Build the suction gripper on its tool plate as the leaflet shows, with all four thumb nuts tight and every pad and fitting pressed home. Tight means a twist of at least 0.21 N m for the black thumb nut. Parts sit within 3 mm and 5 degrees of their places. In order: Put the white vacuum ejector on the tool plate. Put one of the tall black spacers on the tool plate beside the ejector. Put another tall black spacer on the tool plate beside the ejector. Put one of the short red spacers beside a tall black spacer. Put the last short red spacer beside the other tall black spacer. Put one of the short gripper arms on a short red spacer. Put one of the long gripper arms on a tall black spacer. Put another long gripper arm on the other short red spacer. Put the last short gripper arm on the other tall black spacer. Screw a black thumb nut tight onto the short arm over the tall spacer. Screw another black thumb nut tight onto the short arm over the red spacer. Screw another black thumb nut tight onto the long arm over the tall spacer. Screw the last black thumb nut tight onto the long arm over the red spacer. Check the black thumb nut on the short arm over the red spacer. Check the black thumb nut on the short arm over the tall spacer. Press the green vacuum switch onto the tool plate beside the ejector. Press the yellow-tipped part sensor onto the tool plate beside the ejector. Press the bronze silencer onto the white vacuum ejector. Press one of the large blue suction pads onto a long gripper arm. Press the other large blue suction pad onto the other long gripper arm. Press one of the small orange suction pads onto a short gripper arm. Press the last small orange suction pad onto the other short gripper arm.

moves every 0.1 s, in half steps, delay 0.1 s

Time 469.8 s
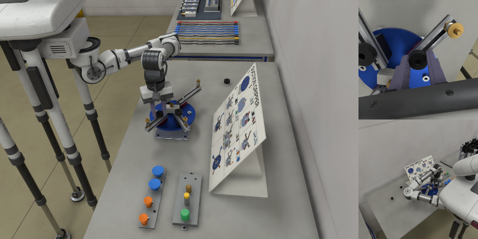C539 R473674474500600499403500476027e482642561

hold
R500500500500500500515
hold
hold
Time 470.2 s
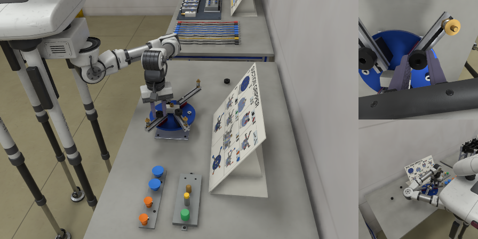C539 R473674474500600499403500477028e482642561

hold
hold
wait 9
R500500500500488500500
R500500500500464500500
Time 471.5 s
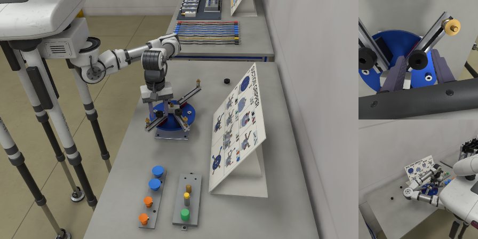C539 R473674474500600499403500477042e482642561

R500500500500444500500
R500500500500436500500
R500500500500436500500
R500500498498436500500
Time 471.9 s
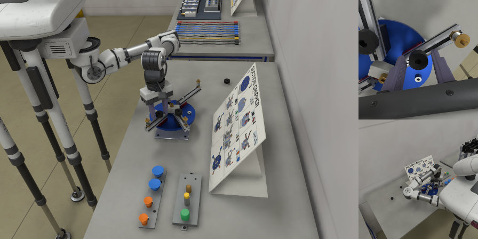C539 R473674474501600499419500441042e482639562

R500500500498436500500
R500500500500436502500
R500500500500434502500
R502500500500434500500
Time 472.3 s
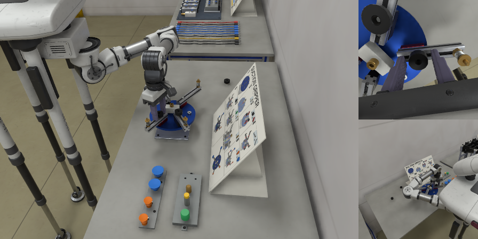C539 R473674474501600499454500411042e481634563

R500500500500436500500
R500498500500436500500
R500500500498436500500
R500500502498436500500
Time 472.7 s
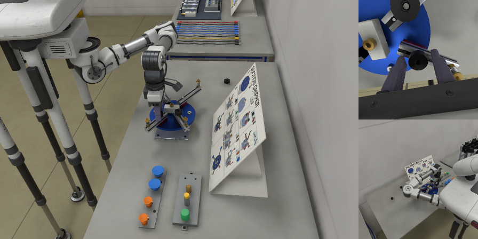C539 R473674474501600499504499400042e479628564

R500500500500436500500
R500500500500436500500
R500500500500436500500
R500500502498434500500
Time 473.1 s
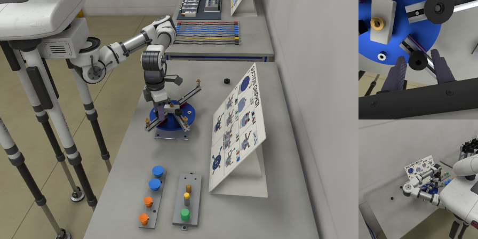C539 R473674474501600499543499410042e478624564

R500500500498434500500
R498500500500436500500
R498498499500436502500
R500498500500436500500
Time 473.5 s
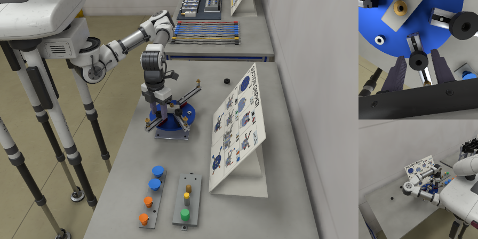C539 R473674474501600500583499444042e475617565

R502500500498436500500
R502500500498436500500
R500500500500434500500
R500500500500436500500
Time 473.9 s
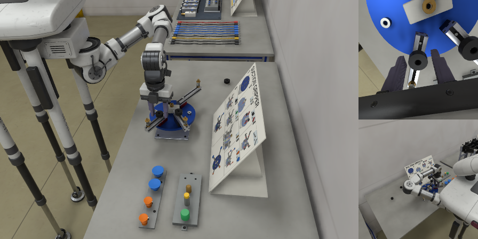C539 R473674474501600500598499481042e474613565

R500500500500436500500
R500500500500448500500
R500500500500472500500
R498500500
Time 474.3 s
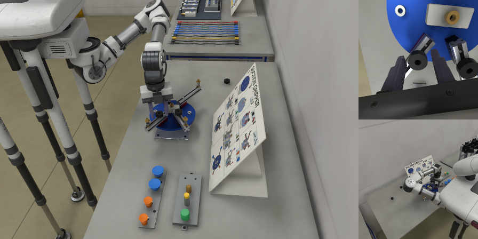C539 R473674474501600500598499521042e471607564

hold
R500500500500500500500
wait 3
R500500500500500500493
hold
hold
R500500500500500500504
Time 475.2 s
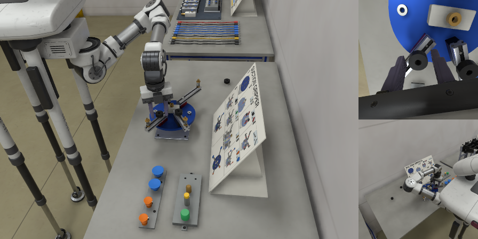C539 R473674474501600500597499523042e471607564

R500500500500500500493
hold
hold
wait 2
R500500500500500500493
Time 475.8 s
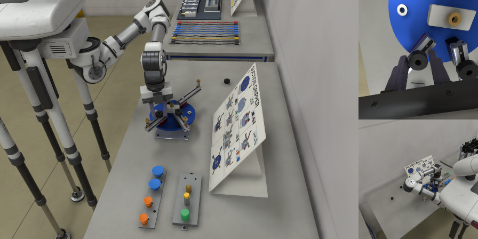C539 R473674474501600500597499523028e471607564

hold
R500500500500500500493
R500500500500500500504
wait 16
R500500500500516500500
R500500500500546500500
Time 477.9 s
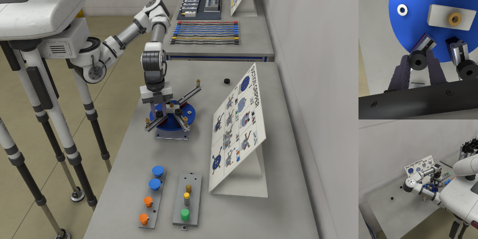C539 R473674474501600500597499523027e471607564

R500500500500572500500
R500500500500582500500
R500500500500584500500
R500500500500584500500
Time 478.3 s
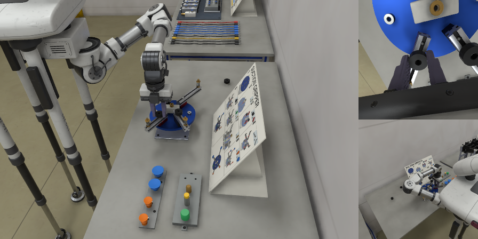C539 R473674474501600500596499472027e474615565

R500500500500584500500
R500500500500582500500
R500500500500582498500
R500500500500584498500
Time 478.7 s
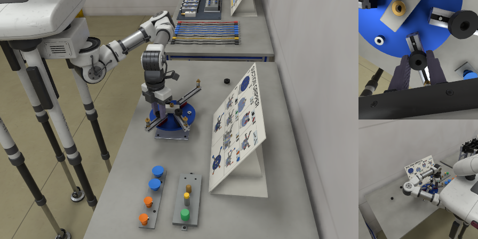C539 R473674474501600500570499428027e476620565

R500500500500584498500
R500500500500584500500
R500500500500584500500
R500500500500584498500
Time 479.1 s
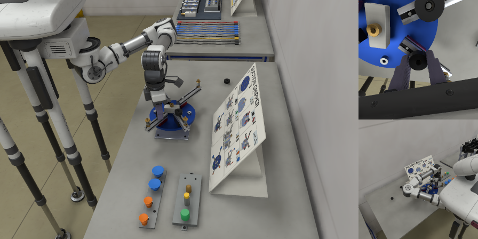C539 R473674474501600499510499400027e479629564

R500500500500584498500
R500500500500584498500
R500500500500584500500
R500500500502584500500
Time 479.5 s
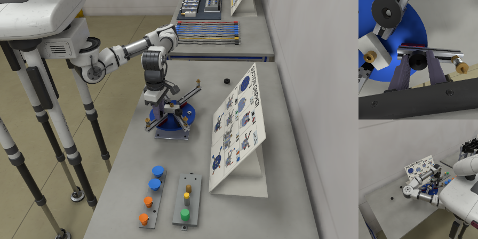C539 R473674474501600499452499412027e481635563

R500500500502574500500
R500500500500554500500
R500500500500538500500
R500500500500530500500
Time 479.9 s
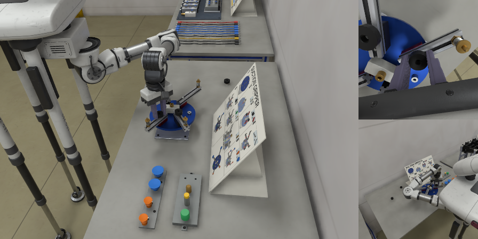C539 R473674474500600499420500440027e482638562

R500500500500528500500
R500500500500528500500
R500500500500530500500
R500500500500530498500
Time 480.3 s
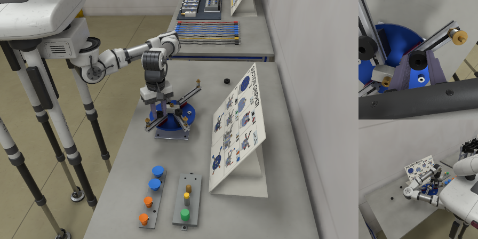C539 R473674474500600499410500457027e482640561

R500500500500530498500
R500500500500524500500
hold
hold
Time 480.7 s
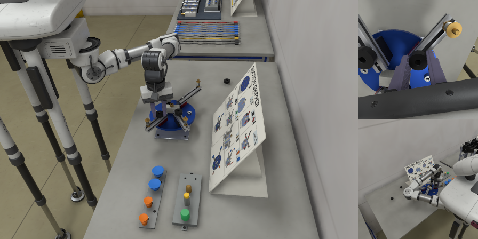C539 R473674474500600499403500475027e482641561

R500500500500502500500
hold
R500500500500500500515
hold
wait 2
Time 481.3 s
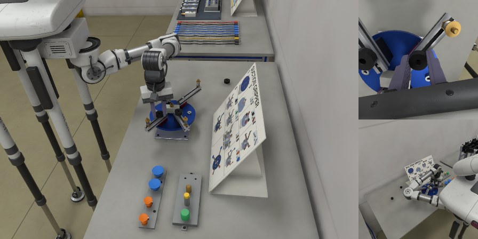C539 R473674474500600499403500477027e482641561

hold
hold
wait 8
R500500500500488500500
R500500500500464500500
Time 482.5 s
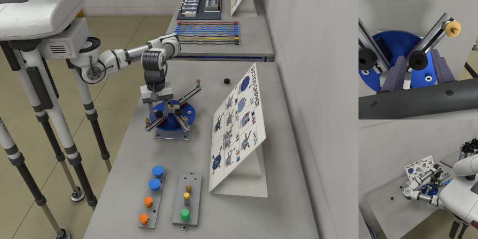C539 R473674474500600499403500476042e482641561

R500500500500444500500
R500500500500436500500
R500500500500434500500
R500500500498436500500
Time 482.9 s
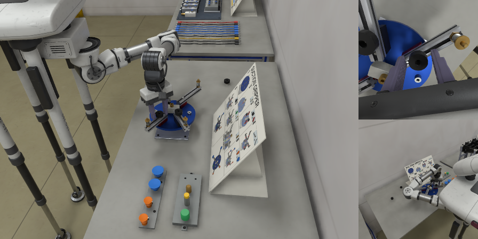C539 R473674474501600499419500441042e482638561

R500500500500448500500
R498500500500472502500
hold
hold
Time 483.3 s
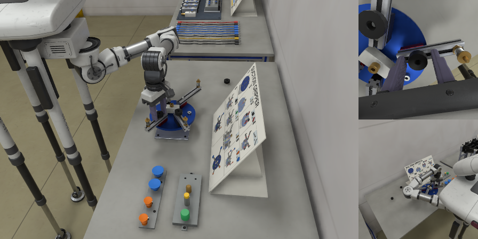C539 R473674474500600499441500420042e481635562

hold
hold
R502500500
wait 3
R500500500500500498460
